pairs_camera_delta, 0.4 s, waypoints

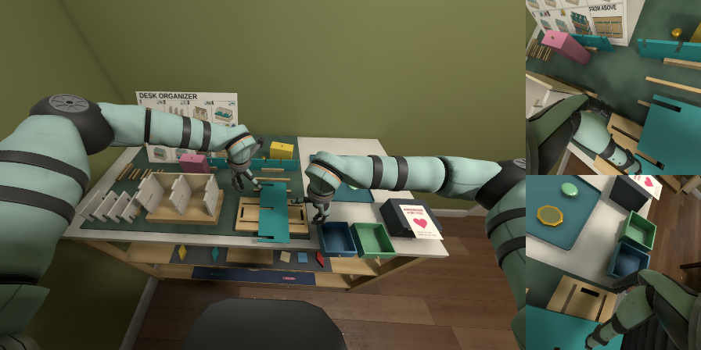R 130 111 544, -49 37 79, 75 65 16, 80, tips 12 -7 104, 18 86 105, 3 85 106. L -44 44 603, 49 74 47, 75 -8 -66, 80, tips 12 7 104, 18 -86 105, 4 -85 105. Base. Camera 1386, 0 -66 -75

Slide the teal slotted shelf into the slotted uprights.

R: position x=+10 y=-32 z=+30 rotation rx=-0.1 ry=-17.3 rz=-19.9 thumb thumb_x=+0 thumb_y=+0 thumb_z=+0 index index_x=+0 index_y=+0 index_z=+0 middle middle_x=+0 middle_y=+0 middle_z=+0 | L: position x=-12 y=+33 z=-28 rotation rx=-0.5 ry=-17.6 rz=-19.5 grip=-1 thumb thumb_x=+0 thumb_y=+0 thumb_z=+1 index index_x=+0 index_y=+0 index_z=+0 middle middle_x=+0 middle_y=-1 middle_z=+0 | base forward=+0 left=+0 turn_left=+0.0
